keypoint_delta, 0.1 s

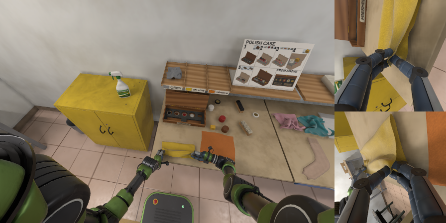R 191 977 326, -69 64 34, 58 77 -28, 0, tips 0 -5 146, 12 5 148, -12 3 147. L -36 980 345, 29 55 78, 1 82 -58, 0, tips 0 6 146, 12 -3 148, -12 -3 147. Base. Camera 1811, 0 80 59, 100 0 0

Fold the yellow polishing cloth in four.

R500500496501500502501500502t500495499i500506499m500507499 L498499498t500505499i500493499m500493499 B500500500
